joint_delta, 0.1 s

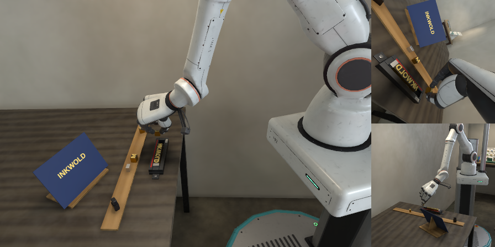R joints 37 36 128 26 -38 -38, 475 -383 78, -11 -49 -87, 96 -29 4, 5, tips 21 47 176, 22 83 178, 9 62 90, -14 59 81, -31 59 73. Torso joints 583. Camera 541 451 663, -18 -81 -56, -97 25 -5

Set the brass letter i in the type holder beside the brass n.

R475506518547479496495t501516495i502486495m500501499r500502499l500501500
